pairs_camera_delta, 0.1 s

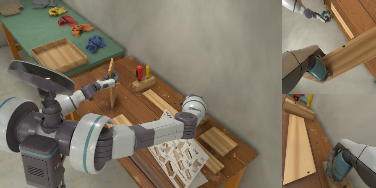R 347 119 2074, 3 71 71, 11 -71 70, 0, tips 24 45 133, 27 69 135, 9 56 80. L -210 -136 2019, 9 -64 77, -100 -4 8, 8, tips 21 -44 153, 29 -72 154, 6 -73 154. Base. Camera 1500, -1 -75 -66

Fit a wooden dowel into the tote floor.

R: position x=+0 y=-11 z=-10 rotation rx=-0.1 ry=-0.1 rz=+0.1 thumb thumb_x=+1 thumb_y=+2 thumb_z=-1 index index_x=+1 index_y=-3 index_z=-1 middle middle_x=+0 middle_y=-1 middle_z=+2 | L: position x=+0 y=+0 z=+1 rotation rx=+0.0 ry=+0.1 rz=-0.1 grip=-8 thumb thumb_x=+9 thumb_y=-44 thumb_z=-22 index index_x=+1 index_y=+35 index_z=-19 middle middle_x=+1 middle_y=+16 middle_z=-8 | base forward=+0 left=+0 turn_left=+0.0
